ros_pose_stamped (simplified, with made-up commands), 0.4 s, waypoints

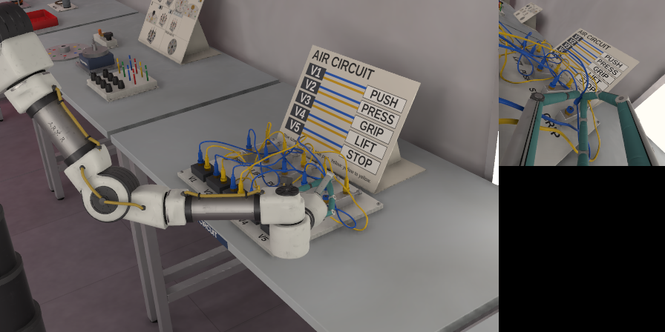R 400 -741 92, 99 10 -13, 11 -99 6, 4, tips 0 -11 198, 4 5 197, -4 7 197. Base. Camera -893 -1239 902, 77 42 -48, 44 -90 -7
pose: {position: {x: 0.4004, y: -0.7415, z: 0.0923}, orientation: {x: -0.749, y: -0.061, z: -0.659, w: 0.016}}
gripper: {position: 0.0043}
thumb: {thumb_x: 0.0000, thumb_y: -0.0106, thumb_z: 0.1982}
index: {index_x: 0.0039, index_y: 0.0055, index_z: 0.1966}
middle: {middle_x: -0.0044, middle_y: 0.0070, middle_z: 0.1967}
base: {forward: 0.0000, left: 0.0000, turn_left: 0.000}

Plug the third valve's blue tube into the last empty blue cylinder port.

pose: {position: {x: 0.3996, y: -0.7414, z: 0.0825}, orientation: {x: -0.750, y: -0.049, z: -0.659, w: 0.031}}
gripper: {position: 0.0128}
thumb: {thumb_x: 0.0000, thumb_y: 0.0086, thumb_z: 0.1911}
index: {index_x: -0.0132, index_y: -0.0075, index_z: 0.1876}
middle: {middle_x: 0.0127, middle_y: -0.0070, middle_z: 0.1876}
base: {forward: 0.0001, left: 0.0001, turn_left: 0.000}
